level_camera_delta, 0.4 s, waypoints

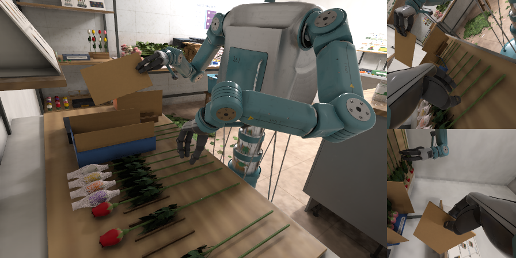R -181 155 789, -73 40 -55, 30 -53 -79, 0, tips 15 38 124, 21 51 125, 5 51 125. L 12 334 510, -13 99 -8, 53 0 -85, 21, tips 15 -29 124, 21 -65 125, 4 -65 125. Base. Camera 1219, 3 43 90, 100 -7 0

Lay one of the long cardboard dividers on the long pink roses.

R491499458476507475501t502517493i499489495m500492496 L515518475501499498501t500499500i500500500m500500500
